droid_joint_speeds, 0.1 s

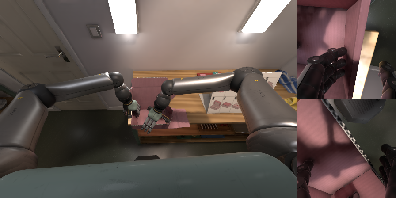R joints 80 31 -105 112 -60 -6 21, 395 -40 857, -11 27 -96, -82 52 24, 126, tips 0 -73 145, 23 71 147, 0 71 146, -23 72 146. L joints 74 31 -90 104 -76 -13 69, 462 67 874, -1 -17 -99, 2 99 -17, 64, tips 0 73 145, 23 -8 149, 0 -8 147, -23 -8 147. Torso joints 784. Base. Head -4 54. Camera 125 -6 1501, 59 -4 -81, -7 -100 0

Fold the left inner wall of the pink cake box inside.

[0.00, 0.01, 0.00, 0.00, 0.00, 0.00, -0.01, 0.11, 0.000, 0.000, 0.000, 0.000, 0.000, 0.000, 0.000, 0.000, 0.000, 0.000, 0.000, 0.000, 0.02, -0.05, -0.01, -0.03, -0.06, 0.02, 0.03, 0.50, 0.000, 0.000, 0.000, 0.000, -0.015, -0.012, 0.000, 0.000, 0.000, 0.000, 0.000, 0.000, 0.000, 0.000, 0.000, 0.00, 0.00, 0.00]
